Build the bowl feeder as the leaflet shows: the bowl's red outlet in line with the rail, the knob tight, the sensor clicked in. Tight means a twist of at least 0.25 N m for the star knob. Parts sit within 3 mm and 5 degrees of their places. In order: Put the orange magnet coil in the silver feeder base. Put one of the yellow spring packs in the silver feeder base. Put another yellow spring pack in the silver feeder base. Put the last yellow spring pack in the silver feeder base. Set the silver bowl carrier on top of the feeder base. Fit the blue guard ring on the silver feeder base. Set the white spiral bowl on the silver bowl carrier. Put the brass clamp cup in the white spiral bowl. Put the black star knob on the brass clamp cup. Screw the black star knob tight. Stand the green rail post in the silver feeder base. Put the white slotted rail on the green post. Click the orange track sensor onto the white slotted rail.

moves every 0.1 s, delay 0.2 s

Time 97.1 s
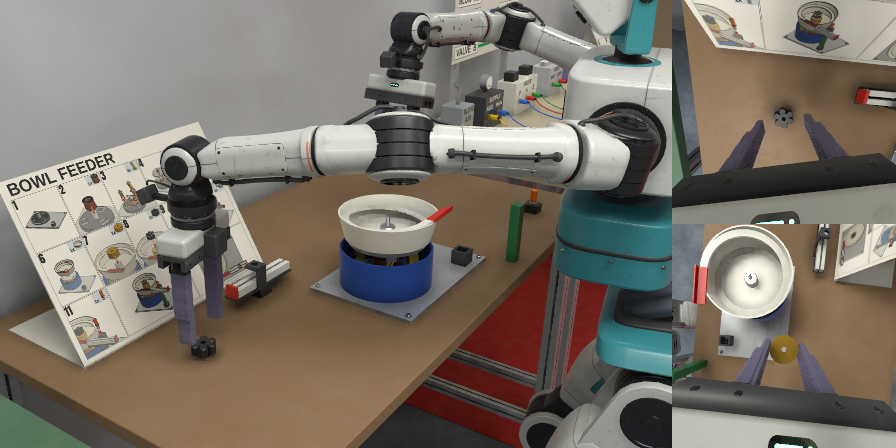C524 R527617590486597479418500557048e595558654 L451648495500600500535500594070e522569473

R500502450499488501500
R500509456499489501500
R500510468499491500500
R500508480500494500500
R500504491
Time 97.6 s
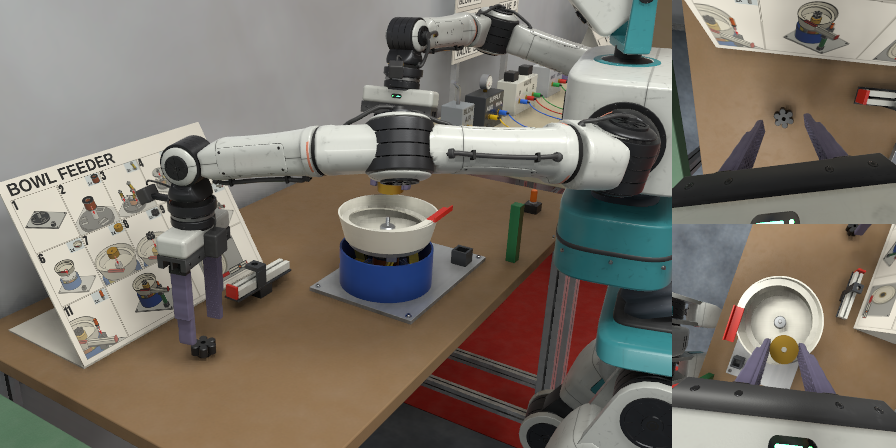C524 R527617564491597476407500537048e583558638 L451648495500600500535500594070e522569473

hold
R500499500
hold
R500500499
R498502493
R496505486
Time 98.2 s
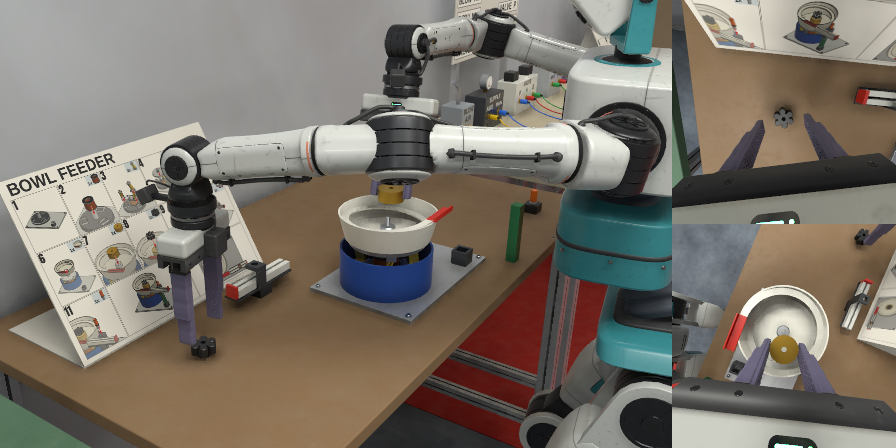C524 R527619560491597476406500533048e580559634 L451648495500600500535500594070e522569473

R496507483
R497508486
R498508492e497501494
R500508496499500500500e499502499
R500509499e500503501
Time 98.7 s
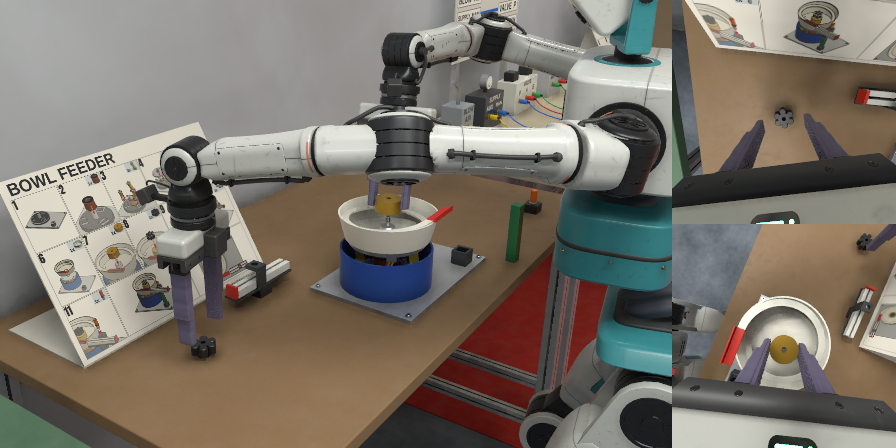C524 R525622554492597476406500533048e577560629 L451648494500600500535500594070e522569473

R500511500
R500514501
R500515501
R500512500
R500509500
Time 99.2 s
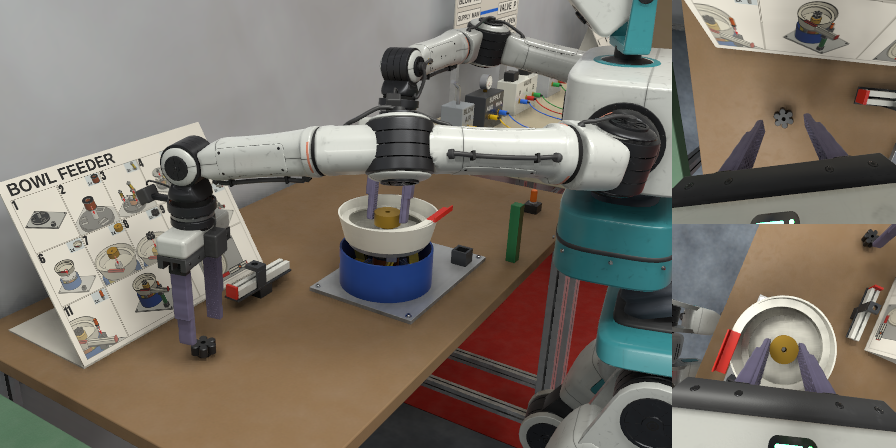C524 R525628553492597475406500533048e577562628 L451648495500600500535500594070e522570473

hold
R501501500
hold
hold
R500502500500500500515
